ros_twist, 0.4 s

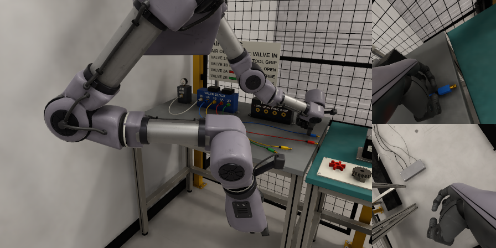R 182 -189 122, 28 79 -55, 11 -60 -80, 5, tips 15 32 109, 22 61 109, 5 43 74, -11 40 66, -27 37 60. L 527 475 10, -1 0 -100, -19 -98 0, 5, tips 16 -32 109, 22 -61 110, 5 -44 74, -11 -40 66, -27 -37 60. Base. Camera 56 -710 559, -7 92 -39, 100 7 -2

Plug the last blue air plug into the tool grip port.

right_twist: {linear: {x: 0.000, y: 0.000, z: 0.000}, angular: {x: 0.00, y: 0.00, z: 0.00}}
right_gripper: {position: 0.004}
right_thumb: {thumb_x: 0.000, thumb_y: 0.000, thumb_z: 0.000}
right_index: {index_x: 0.000, index_y: 0.000, index_z: 0.000}
right_middle: {middle_x: 0.000, middle_y: 0.000, middle_z: 0.000}
right_ring: {ring_x: 0.000, ring_y: 0.000, ring_z: 0.000}
right_little: {little_x: 0.000, little_y: 0.000, little_z: 0.000}
left_twist: {linear: {x: -0.001, y: -0.001, z: -0.028}, angular: {x: 0.00, y: 0.00, z: 0.00}}
left_gripper: {position: 0.006}
left_thumb: {thumb_x: 0.000, thumb_y: 0.000, thumb_z: 0.000}
left_index: {index_x: 0.000, index_y: 0.000, index_z: 0.000}
left_middle: {middle_x: 0.000, middle_y: 0.000, middle_z: 0.000}
left_ring: {ring_x: 0.000, ring_y: 0.000, ring_z: 0.000}
left_little: {little_x: 0.000, little_y: 0.000, little_z: 0.000}
cmd_vel: {linear: {x: 0.000, y: 0.000}, angular: {z: 0.000}}
